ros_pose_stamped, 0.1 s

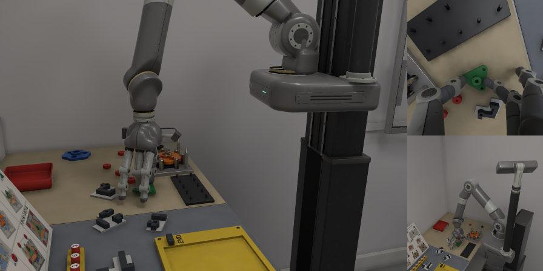R 486 41 34, -1 0 -100, 39 92 0, 37, tips 0 -32 176, 30 95 176, 0 29 178, -30 95 176. Base. Camera 500 1081 467, -16 -95 -28, -99 16 2
pose: {position: {x: 0.4860, y: 0.0407, z: 0.0343}, orientation: {x: -0.196, y: -0.981, z: 0.001, w: 0.003}}
gripper: {position: 0.0371}
thumb: {thumb_x: 0.0000, thumb_y: -0.0317, thumb_z: 0.1760}
index: {index_x: 0.0303, index_y: 0.0952, index_z: 0.1758}
middle: {middle_x: 0.0000, middle_y: 0.0287, middle_z: 0.1784}
ring: {ring_x: -0.0303, ring_y: 0.0948, ring_z: 0.1763}
base: {forward: 0.0000, left: 0.0000, turn_left: 0.000}

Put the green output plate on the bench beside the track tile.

pose: {position: {x: 0.4860, y: 0.0404, z: 0.0281}, orientation: {x: -0.196, y: -0.981, z: 0.000, w: 0.000}}
gripper: {position: 0.0221}
thumb: {thumb_x: 0.0000, thumb_y: -0.0220, thumb_z: 0.1729}
index: {index_x: 0.0303, index_y: 0.0948, index_z: 0.1760}
middle: {middle_x: 0.0000, middle_y: 0.0136, middle_z: 0.1735}
ring: {ring_x: -0.0303, ring_y: 0.0952, ring_z: 0.1763}
base: {forward: 0.0002, left: -0.0001, turn_left: 0.000}
